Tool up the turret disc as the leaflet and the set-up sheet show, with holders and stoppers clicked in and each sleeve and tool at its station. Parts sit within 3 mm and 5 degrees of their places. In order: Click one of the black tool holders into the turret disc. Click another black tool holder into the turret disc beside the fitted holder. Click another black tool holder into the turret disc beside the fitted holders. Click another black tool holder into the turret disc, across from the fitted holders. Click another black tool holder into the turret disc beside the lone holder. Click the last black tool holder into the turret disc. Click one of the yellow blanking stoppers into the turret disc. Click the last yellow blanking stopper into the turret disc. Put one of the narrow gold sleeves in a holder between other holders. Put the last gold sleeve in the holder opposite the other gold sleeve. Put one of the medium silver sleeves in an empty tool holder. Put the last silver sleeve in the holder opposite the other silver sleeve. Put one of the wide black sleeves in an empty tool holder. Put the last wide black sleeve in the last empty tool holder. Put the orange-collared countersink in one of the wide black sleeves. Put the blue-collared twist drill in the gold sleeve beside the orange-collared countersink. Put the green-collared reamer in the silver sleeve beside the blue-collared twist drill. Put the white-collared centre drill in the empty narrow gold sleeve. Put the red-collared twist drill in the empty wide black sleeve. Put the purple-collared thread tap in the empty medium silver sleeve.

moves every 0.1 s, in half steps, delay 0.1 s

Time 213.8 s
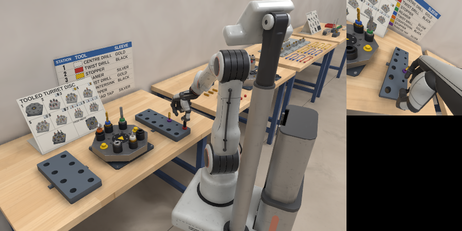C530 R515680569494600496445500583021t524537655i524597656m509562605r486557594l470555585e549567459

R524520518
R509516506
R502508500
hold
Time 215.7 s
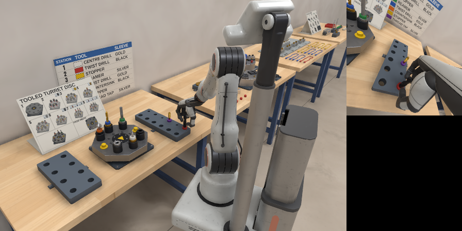C530 R520695572495600496445501583021t524537655i524597656m509562605r486557594l470555585e549568470

R500532498
R502522498m499499501
hold
R502506498
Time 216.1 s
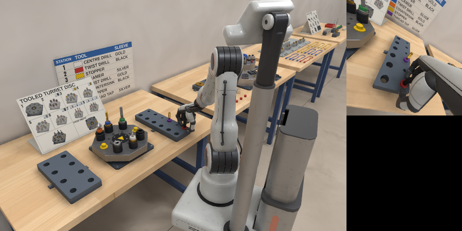C530 R519701573494600496445500583021t524537654i524596655m508562606r486557594l470555585e549569473

R502506498500500500500m501500500
Rt500499501i499501502
hold
Rt500502501i499499502
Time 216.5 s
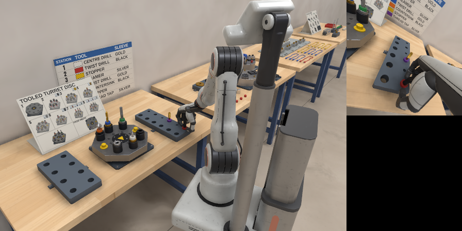C530 R519701573494600497445500583020t524537654i524596656m509561606r486557594l470555585e549569473

Rt501508500i501493501
Rt500505500i500496501
Rt501509497i501492497m500500497r500500498l500500498
Rt502516493i503485493m500499495r500500496l501500496
R500506498t503523489i504479489r500500496
